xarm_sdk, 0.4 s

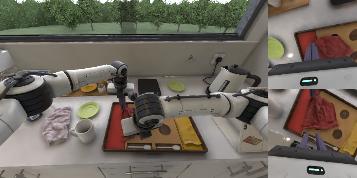R 389 -33 88, 27 6 -96, 24 -97 1, 30. L 577 38 51, 2 0 -100, -9 -100 0, 2. Base. Head -3 39. Camera 156 -4 531, 78 -4 -63, -5 -100 0
right.set_servo_cartesian([388.9, -32.8, 87.6, 179.7, -16.0, 13.7])
right.set_gripper_position(198)
left.set_servo_cartesian([576.6, 38.5, 50.9, -179.9, -1.0, -5.4])
left.set_gripper_position(10)
base.move(0.0, 0.0, 0.0)
head.move(-3.0, 39.0)

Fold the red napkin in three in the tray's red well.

right.set_servo_cartesian([425.9, -88.5, 99.7, 180.3, -10.4, 20.2])
left.set_servo_cartesian([576.6, 38.5, 51.0, -179.8, -1.0, -5.3])
left.set_gripper_position(0)
base.move(0.1, -0.1, 0.0)
